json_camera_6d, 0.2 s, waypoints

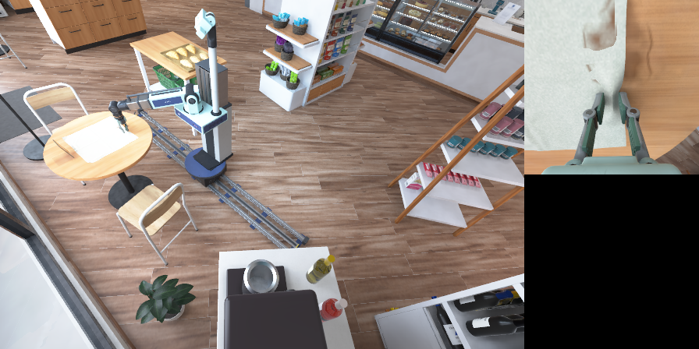R -1144 -372 1924, -11 62 78, 62 -57 54, 24. Base. Camera 1411, 11 -62 -78
{"arm": {"position": [-1.144, -0.372, 1.924], "rotation": [-0.774, -0.545, 0.322, 0.623, -0.569, 0.537], "gripper": 0.024}, "base": [0.000, 0.000, 0.000]}

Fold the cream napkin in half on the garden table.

{"arm": {"position": [-1.147, -0.369, 1.923], "rotation": [-0.780, -0.536, 0.323, 0.617, -0.577, 0.535], "gripper": 0.021}, "base": [0.000, 0.000, 0.000]}
